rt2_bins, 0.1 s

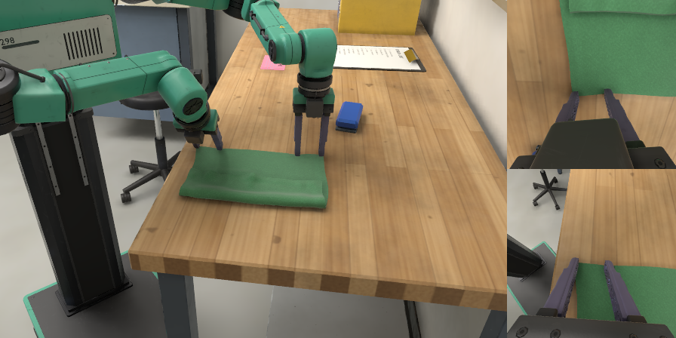R 260 237 17, -42 44 -79, 72 69 0, 40. L 409 403 15, 1 1 -100, -62 -79 -1, 40. Camera 1023 -213 531, -67 50 -55, 60 80 1

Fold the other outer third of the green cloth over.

0 128 128 128 128 128 128 126 128 128 128 128 128 128 127
